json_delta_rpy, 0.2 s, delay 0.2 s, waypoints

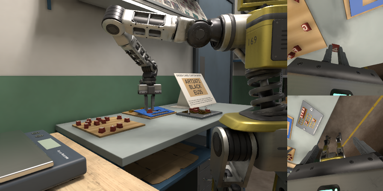R 382 -129 374, 0 0 -100, 0 -100 0, 110. L 265 396 78, 0 0 -100, 23 -97 0, 19. Base. Camera -623 391 227, 99 4 -9, 4 -100 -2

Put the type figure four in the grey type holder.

{"right": {"position": {"x": 0.0, "y": 0.2, "z": 0.0}}, "left": {"position": {"x": 82.9, "y": -77.0, "z": 0.0}, "rotation": {"roll": 0.0, "pitch": 0.1, "yaw": -19.8}, "grip": 0.09}, "base": {"forward": -0.3, "left": 0.0, "turn_left": 0.0}}
